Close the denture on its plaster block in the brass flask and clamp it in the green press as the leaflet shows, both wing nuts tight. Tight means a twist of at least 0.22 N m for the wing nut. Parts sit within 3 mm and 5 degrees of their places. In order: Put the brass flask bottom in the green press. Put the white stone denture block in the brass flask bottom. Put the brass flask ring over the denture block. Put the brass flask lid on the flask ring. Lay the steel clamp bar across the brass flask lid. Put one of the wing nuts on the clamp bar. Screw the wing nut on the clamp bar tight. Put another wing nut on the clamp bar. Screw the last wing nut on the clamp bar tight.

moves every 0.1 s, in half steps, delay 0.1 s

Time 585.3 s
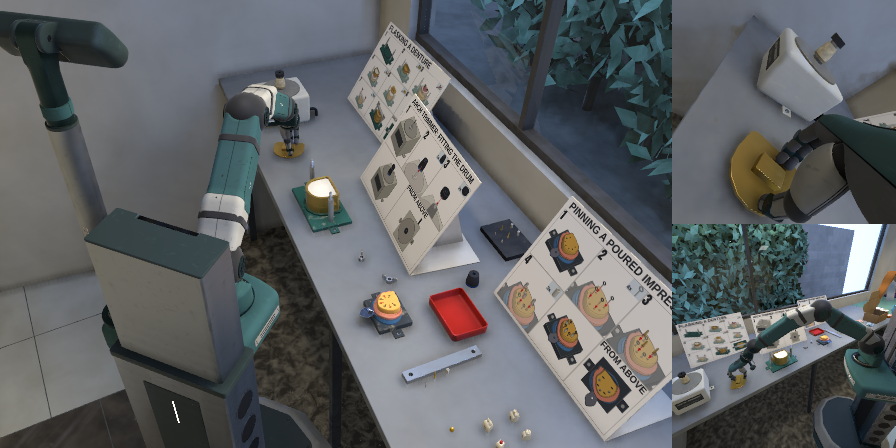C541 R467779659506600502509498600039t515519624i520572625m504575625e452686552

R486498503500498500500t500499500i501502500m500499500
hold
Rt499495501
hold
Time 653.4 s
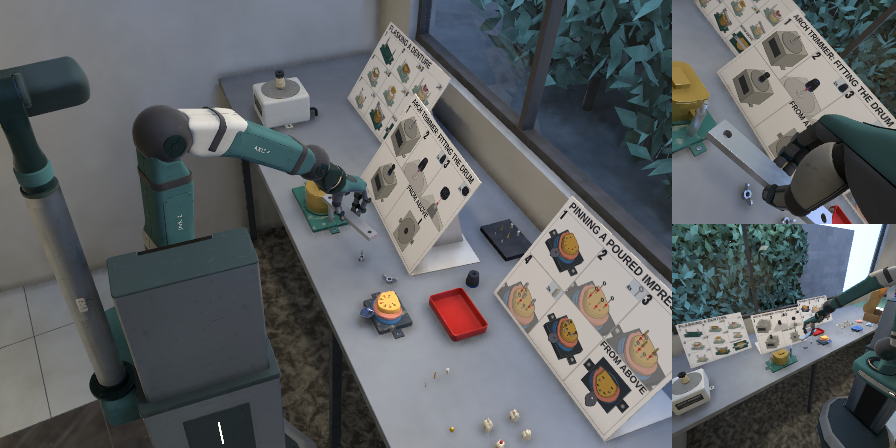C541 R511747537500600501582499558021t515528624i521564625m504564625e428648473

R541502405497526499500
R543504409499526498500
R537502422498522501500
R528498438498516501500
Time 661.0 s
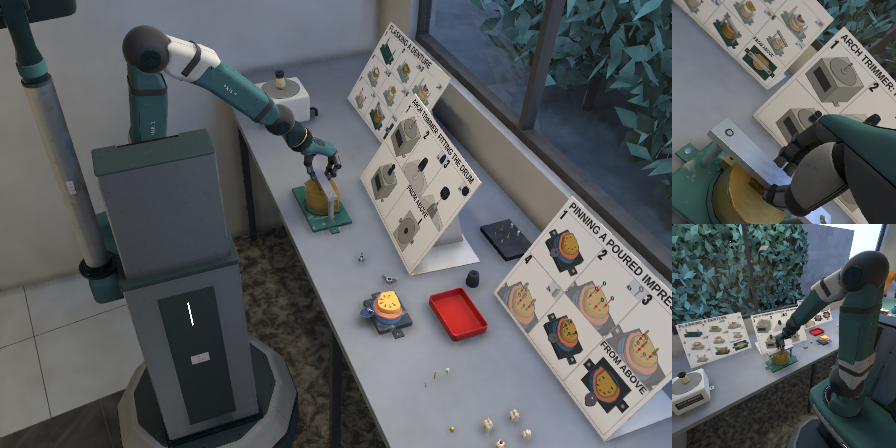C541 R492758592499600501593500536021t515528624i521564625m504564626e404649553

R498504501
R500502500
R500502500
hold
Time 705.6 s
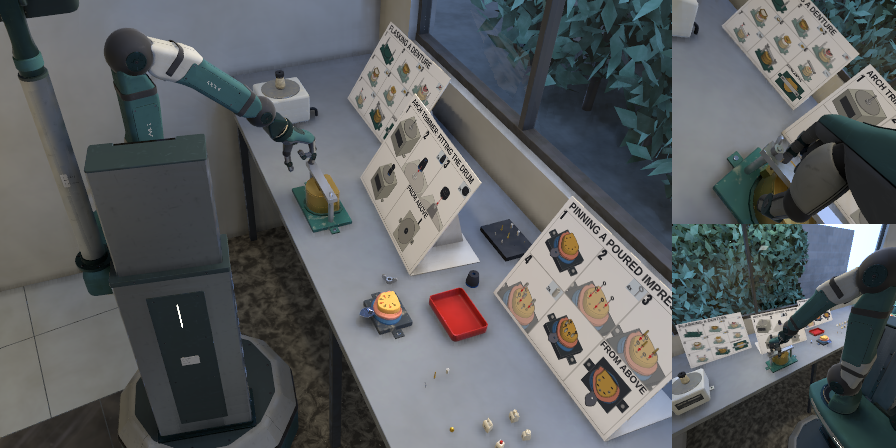C541 R478756602500600500585500552029t515517625i514578625m506543574e395648549

R486500508500496500500i504479497
R486500508
hold
R496500500500500500500i505479496
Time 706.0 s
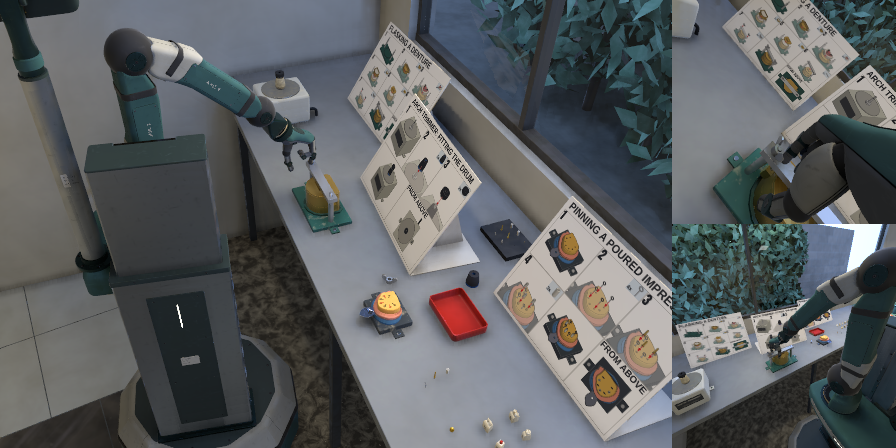C541 R478755602500600500585499552029t515517625i514578626m506543574e395648548

Ri505478496
R491500504
R489500504498496501500i502482496
hold
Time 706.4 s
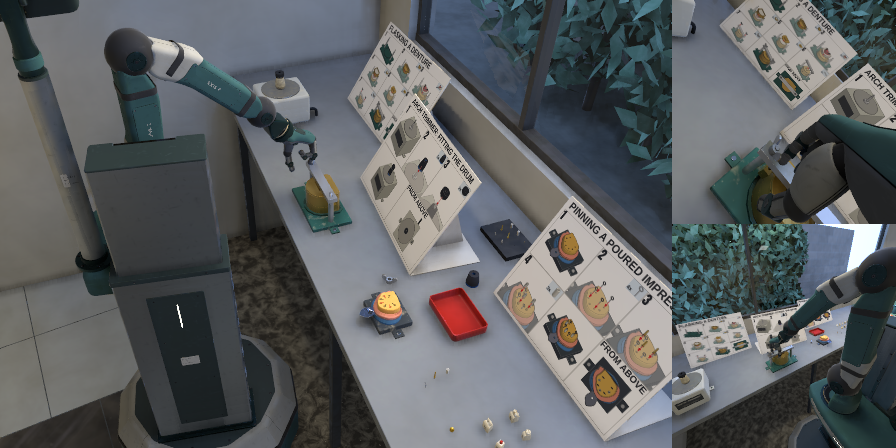C541 R478755602501600500586499551027t515517625i516574625m506543574e395648549

Ri502483496
R486502503
R486502503498496501500i503484497
hold
Ri502484497
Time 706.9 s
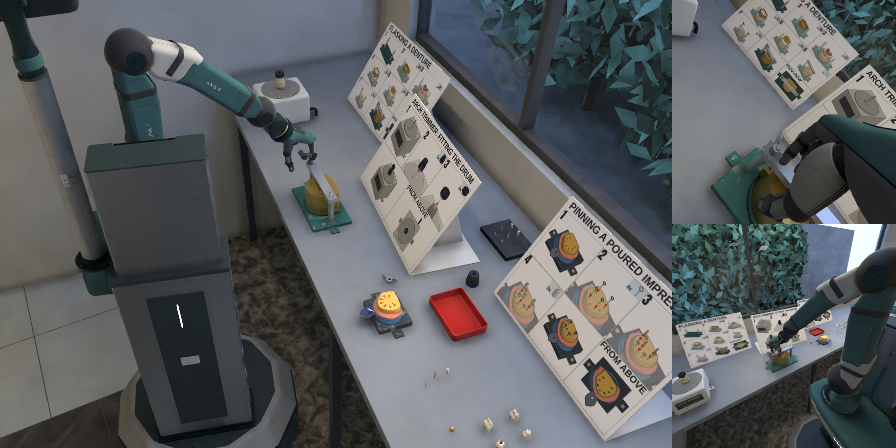C541 R478755602501600499585500552027t515517625i516575625m506543574e395648549

hold
R487500505i502484497
R487500505500496500500i503485497
R487502505
hold
R485502506
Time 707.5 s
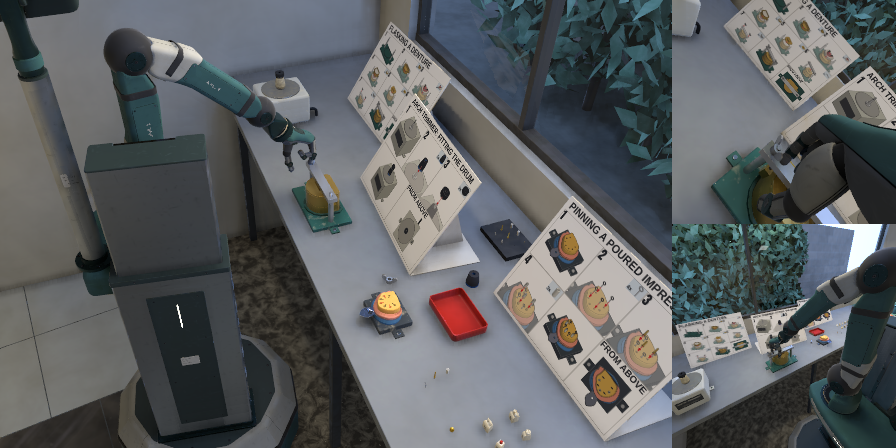C541 R478755602501600499585499553027t515517625i515576625m506543574e395648549

hold
R485500506498496501500
hold
R486502508
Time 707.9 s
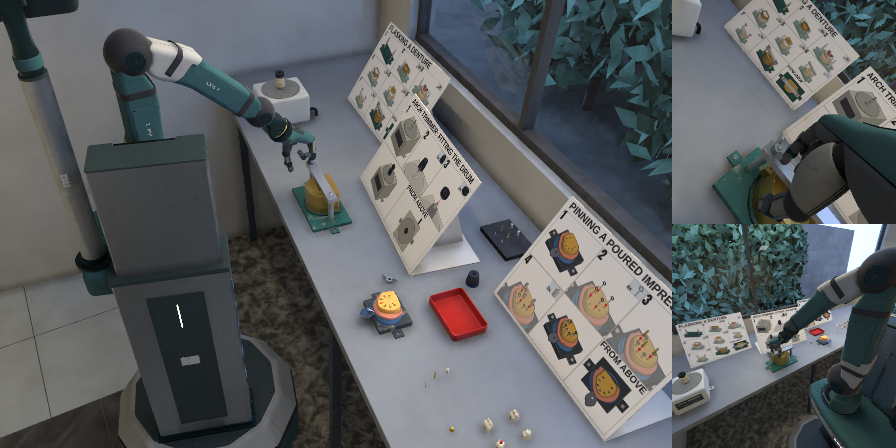C541 R477755602501600499585499553028t515517625i515577625m506543574e395648548

hold
R485502510
hold
R498500501500500500500
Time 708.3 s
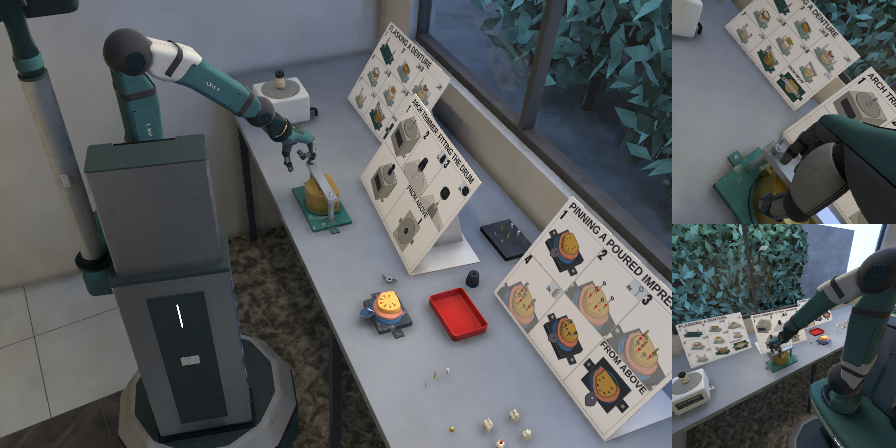C541 R477755602501600499584499553028t515517625i514577625m506543574e395648548

R496500501498498501500i505483496
hold
Ri503489497
Ri502495499
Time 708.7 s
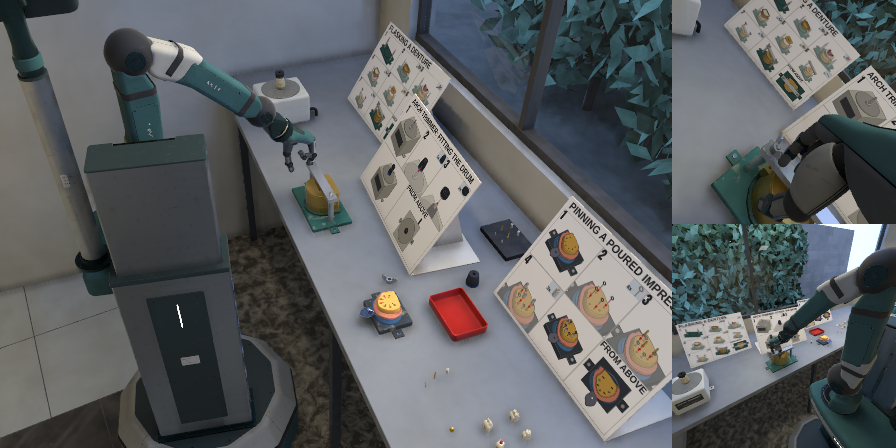C541 R478756602501600499585500553023t515517625i517567623m506543574e395648549

Ri499506502
Ri497513503
R497494499500500500500i497512503
R496484495502504499500i497513502
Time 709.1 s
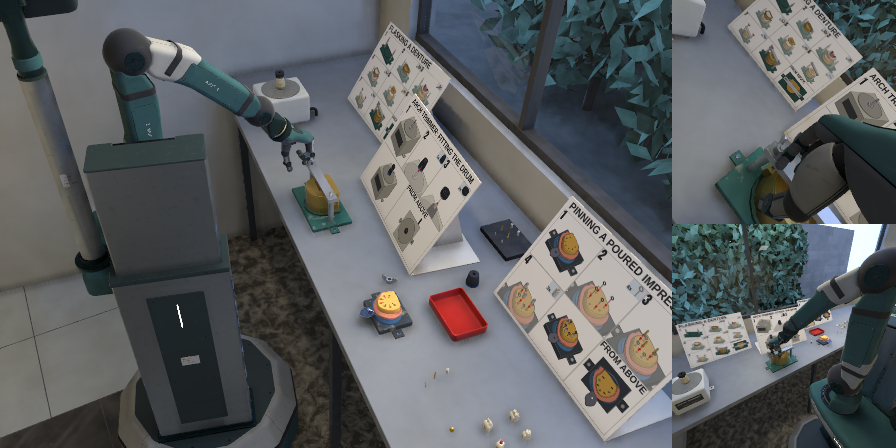C541 R477756602501600498584500554022t515518625i518565623m506543574e395648548

R501474491503508501500i498512501
R505468485503510503500i498510501
R510472481503512503500i500502500
R517478477503512501500i500498500
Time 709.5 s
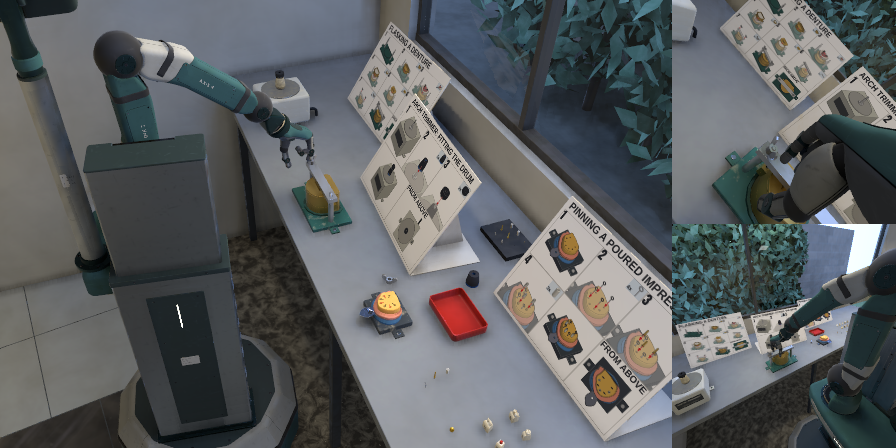C541 R476751600500600500587500550029t515517625i515579626m506543574e390649546

R519484478502510499500i501496500
R519490482500508500500
R513494489500506500500
R506498493
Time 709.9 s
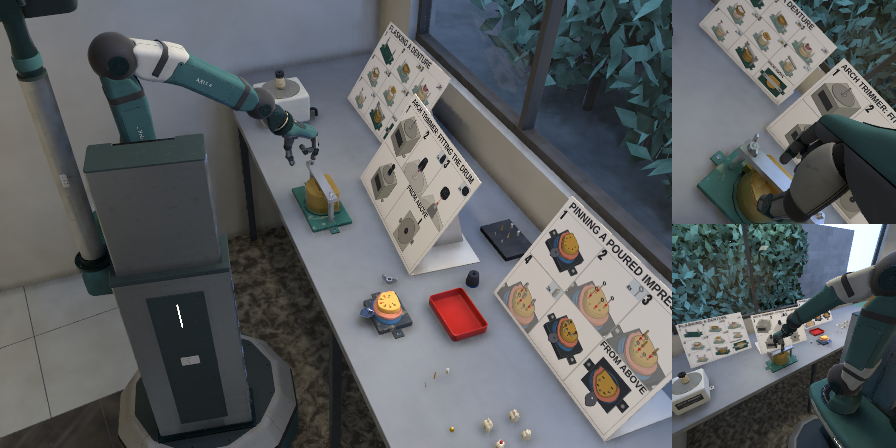C541 R480747596499600502590500543028t515517625i515577626m506543574e389649545

hold
hold
hold
B493500500
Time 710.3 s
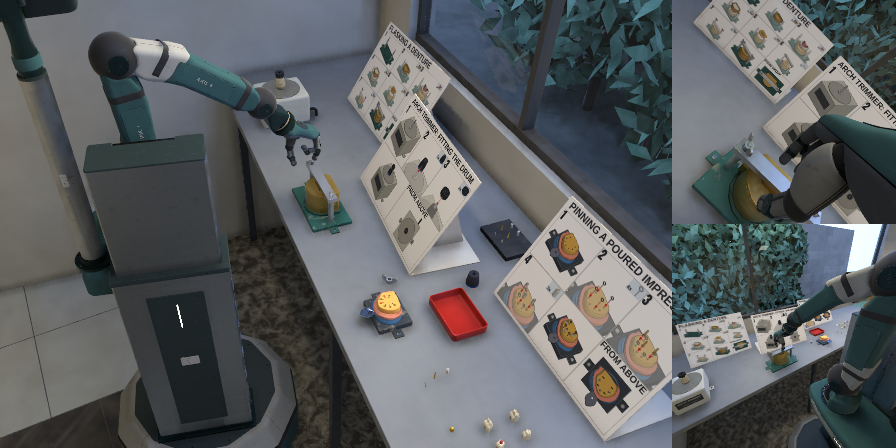C541 R481747596500600502591500542028t515517625i515576626m506543574e389649546

B478500500
B464500500
B457500501
B459500501
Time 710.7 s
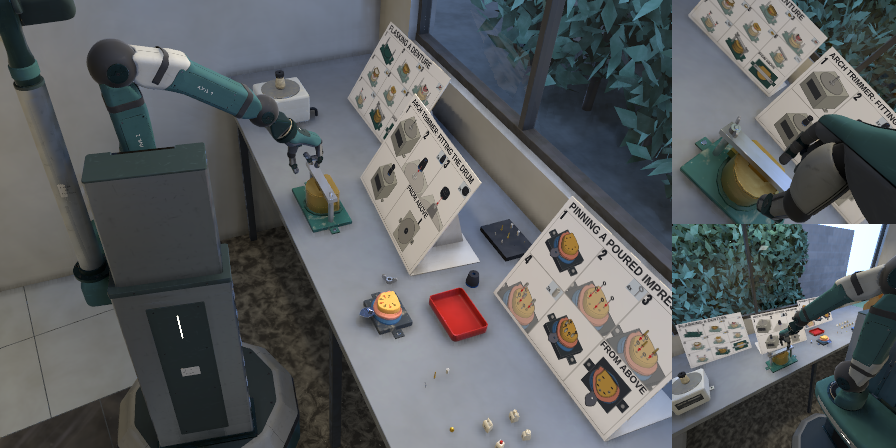C541 R483747584500600502591500542028t515517625i515576626m506543574e390649537

B470500500
B486500500
hold
hold
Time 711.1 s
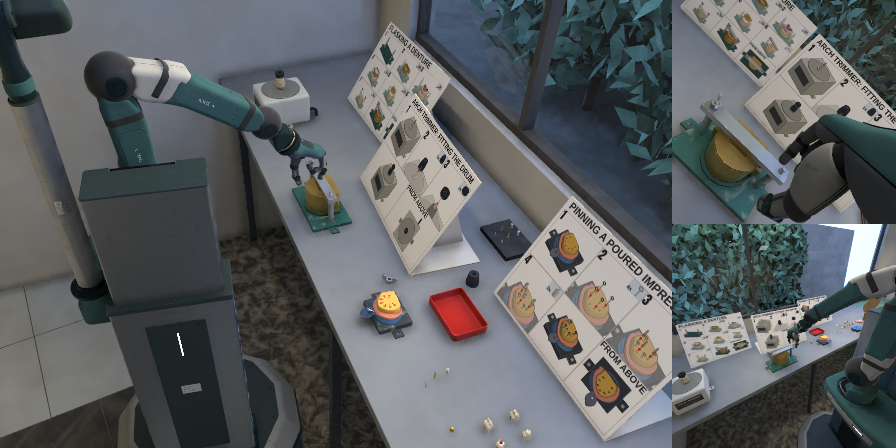C541 R485747574500600502591500542028t515517625i515576626m506543574e393649524

hold
hold
hold
R513500489500506500500t500498500i500502500
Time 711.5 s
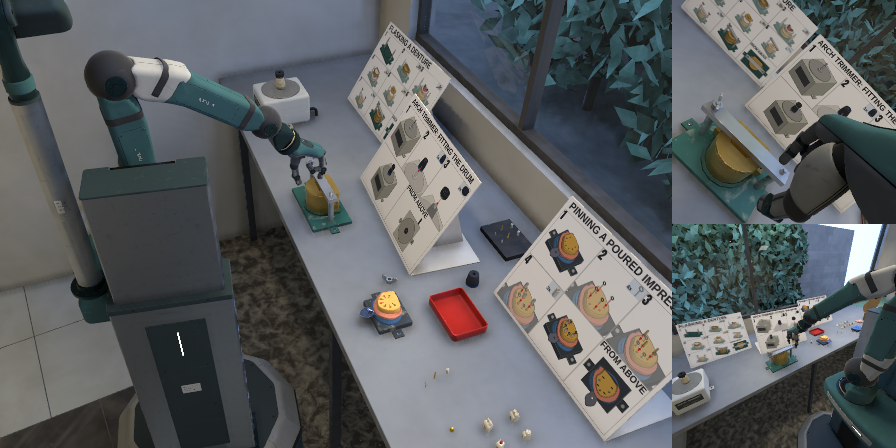C541 R485747575500600502591500542028t515517625i515576626m506543574e393649525

R527500475502512499500
R539500466503518501500
R546500457503520501500
R549502449502522499500
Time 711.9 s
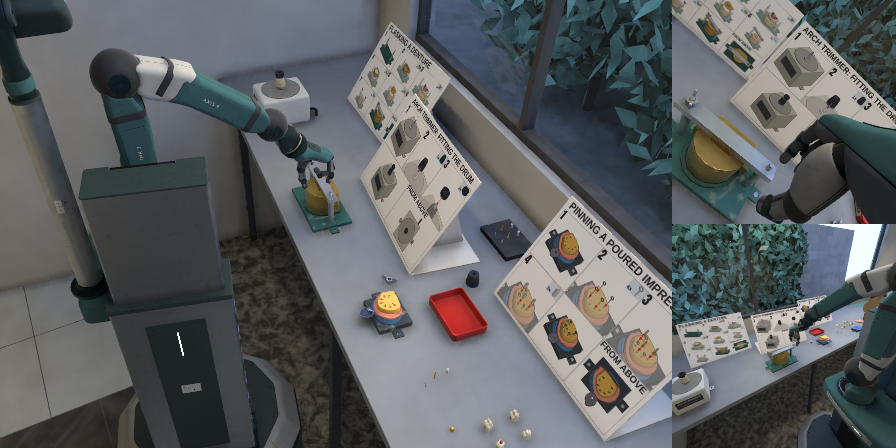C541 R491747569499600504595500533030t515516625i515578626m506543574e395649526

R550502447504522499500
R550504445502522499500
R548506446502520499500
R548506446504520499500
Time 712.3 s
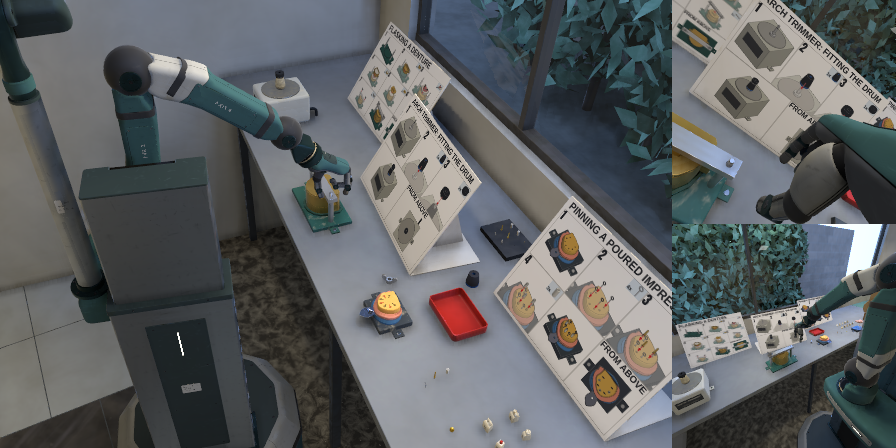C541 R502747559500600506599499517030t515516625i515578626m506543574e401648529

R548506446504522499500
R550506445504520499500
R549508443504520499500
R544512441504520499500
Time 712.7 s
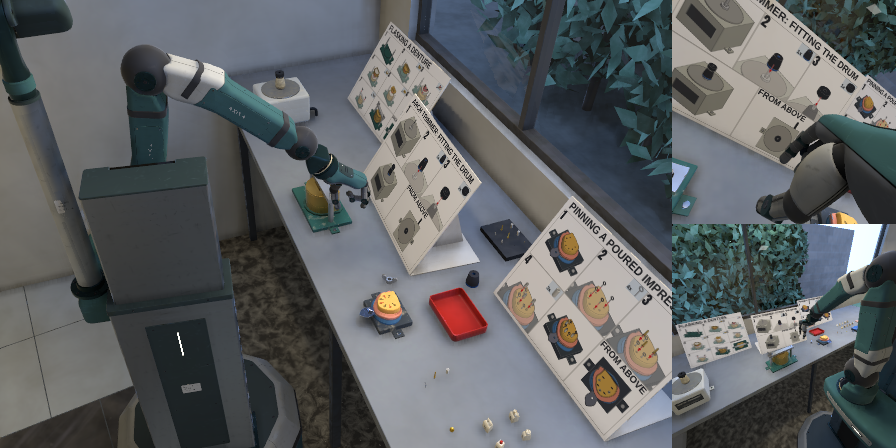C541 R512749549501600509600499501030t515516625i515578626m506543574e409648530

R542514441504520499500
R541520444504520499500
R538526447506520498500
R537530450506518498500
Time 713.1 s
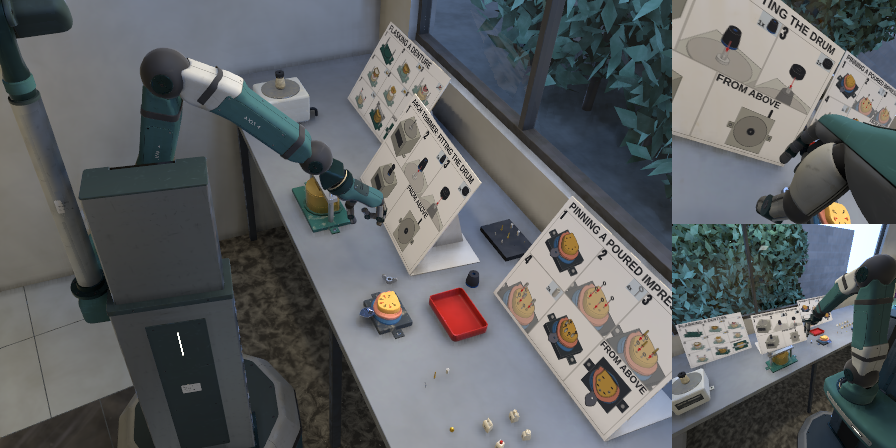C541 R522753537503599512599499486030t515516625i515578626m506543574e418650530

R535532452506518498500
R535536452505516496500
R532542454503514497500
R527548458504512499500
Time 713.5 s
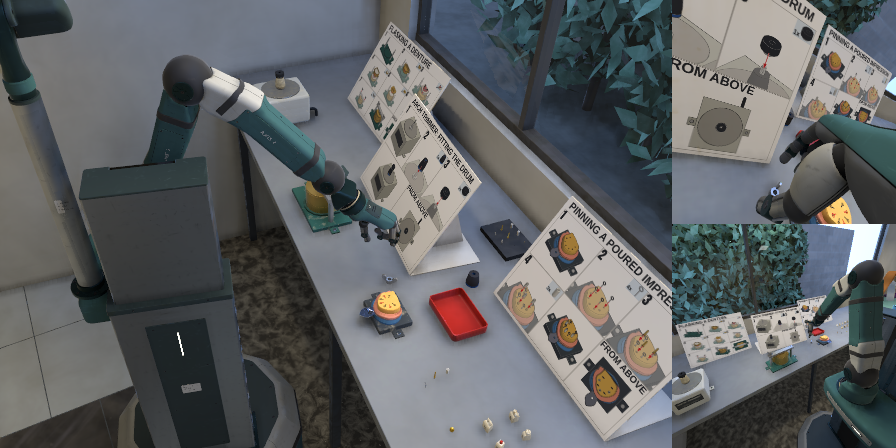C541 R530760528507599516596498473030t515516625i515578626m506543574e429653528

R523554464502512499500
R517560470
R511560479499504498500
R505552485
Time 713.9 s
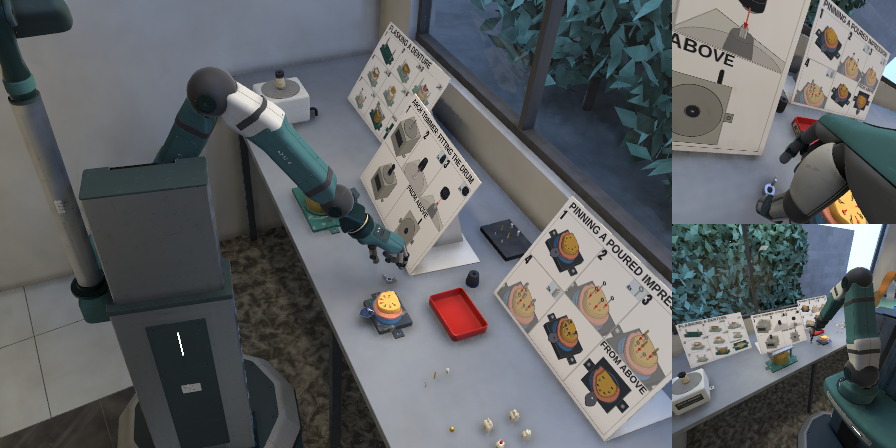C541 R534773521508598517594498467030t515516625i515578626m506543574e441657525

R501540491500502500500
R499522496
R499506498
hold
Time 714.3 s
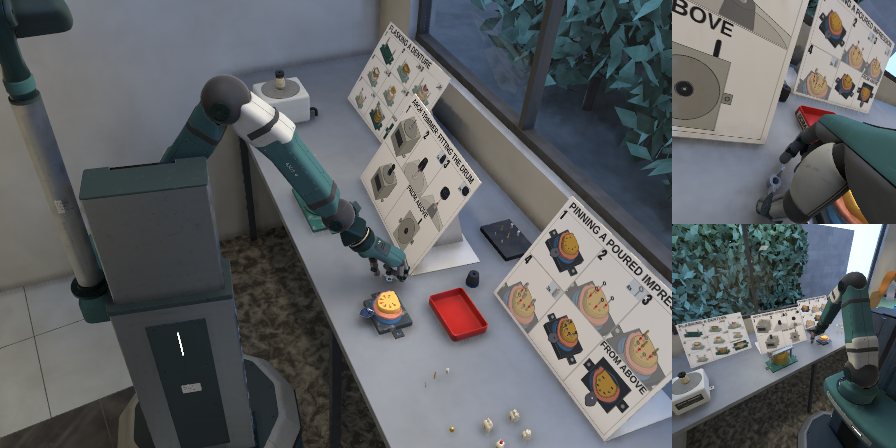C541 R535780520508598517594498466030t515516625i515578626m506543574e447661524

hold
R501502497t500502500i500498500
R501504497
R500504496
R500504496
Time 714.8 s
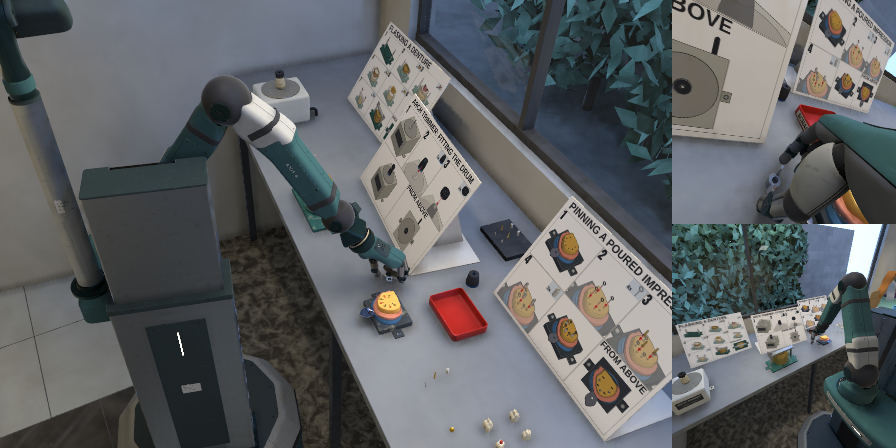C541 R535780519508598517594498465028t515517625i515576626m506543574e447661524

hold
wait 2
Rt500505500i500494500
hold
Rt500505500i500494500
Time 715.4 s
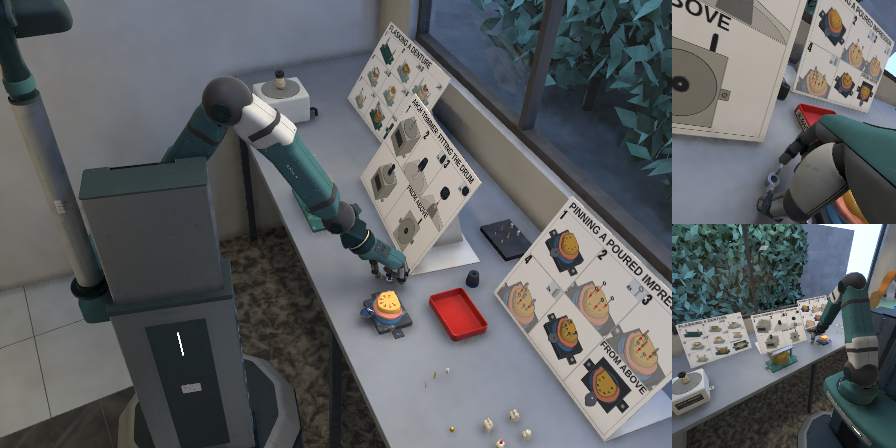C541 R535781519508598516594498465026t516518625i515575626m506543574e448662524

Rt500501499i500497499
Rt500505499i500494499m500500499
Rt500509498i501491498m500500497
hold
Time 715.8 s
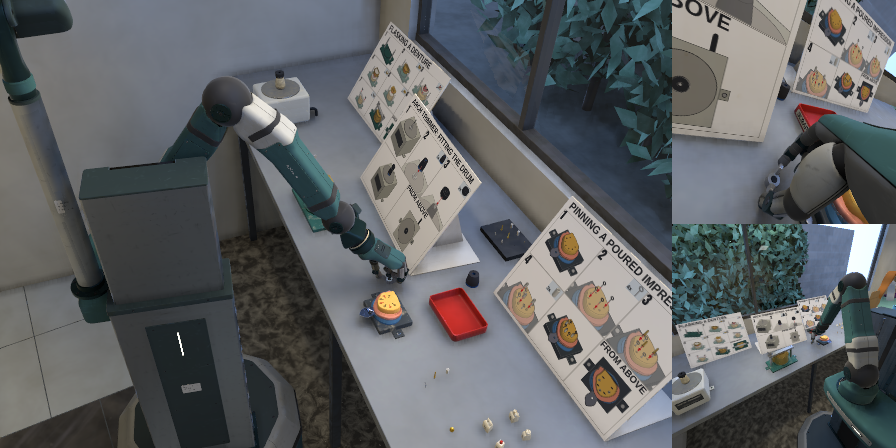C541 R535781519508598516594498465023t516520624i515571626m506543574e448662524

Rm500500497
Rm500500497
Rm500500497
Rm500500497
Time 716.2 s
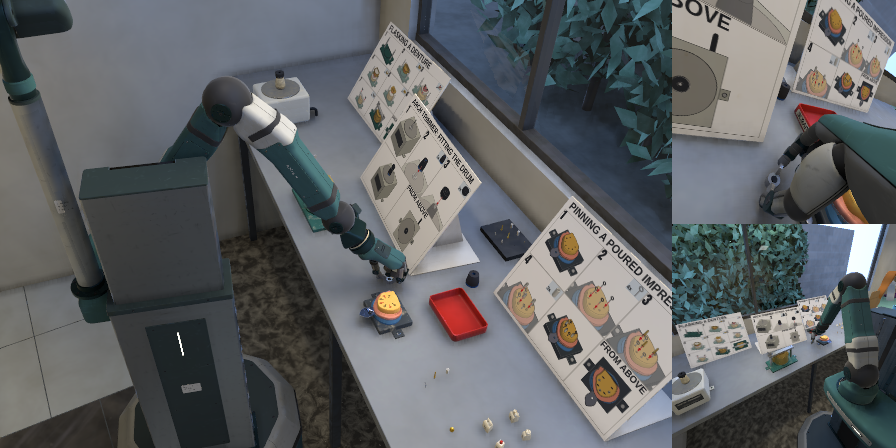C541 R535781519508598516594498465021t515521624i516571626m506544570e448662524

hold
Rm500500497
R500498500
R500494500m500500497
R499490498
